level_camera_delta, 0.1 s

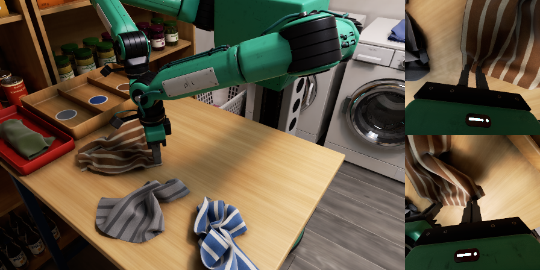R -180 483 789, 7 99 -14, -15 14 98, 2. L -132 537 649, 0 100 0, -27 0 96, 16. Base. Camera 551, 0 58 81, 100 1 0

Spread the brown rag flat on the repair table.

R500500500500500500498 L501505502500500500496 B500500500
